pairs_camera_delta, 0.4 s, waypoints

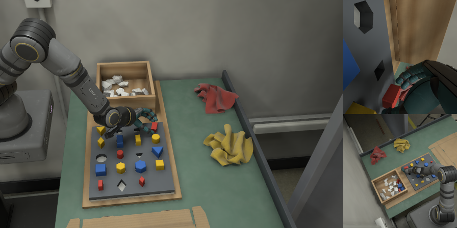R -68 42 1205, 70 55 46, 7 -69 72, 47, tips 12 9 105, 18 70 106, 3 69 105. Base. Camera 897, 5 -74 -67

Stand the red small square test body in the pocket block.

position x=+1 y=-2 z=-3 rotation rx=+7.2 ry=+1.2 rz=+9.3 grip=+1 thumb thumb_x=+0 thumb_y=-1 thumb_z=+0 index index_x=+0 index_y=+0 index_z=+0 middle middle_x=+0 middle_y=+0 middle_z=+0 | base forward=+0 left=+0 turn_left=+0.0
